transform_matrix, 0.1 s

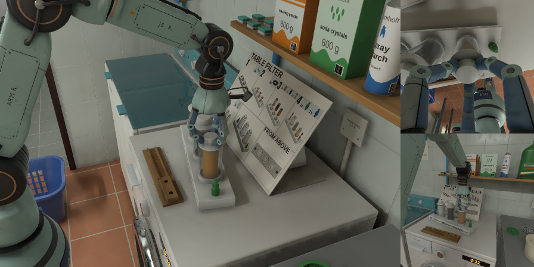R 455 -1 168, 0 0 -100, -69 -72 0, 32, tips 0 -24 146, 22 9 146, -19 14 146. Base. Camera 169 -694 659, 29 79 -54, 94 -35 0
matrix: 0.719 -0.695 -0.003 0.455 -0.695 -0.719 0.003 -0.001 -0.004 -0.001 -1.000 0.168; gripper: 0.032; thumb: 0.000 -0.024 0.146; index: 0.022 0.009 0.146; middle: -0.019 0.014 0.146
base: 0.000 0.000 0.000

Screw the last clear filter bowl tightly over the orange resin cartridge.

matrix: 0.651 -0.759 -0.003 0.456 -0.759 -0.651 0.003 -0.002 -0.004 0.000 -1.000 0.168; gripper: 0.017; thumb: 0.000 -0.008 0.139; index: 0.000 0.003 0.137; middle: -0.004 -0.002 0.137
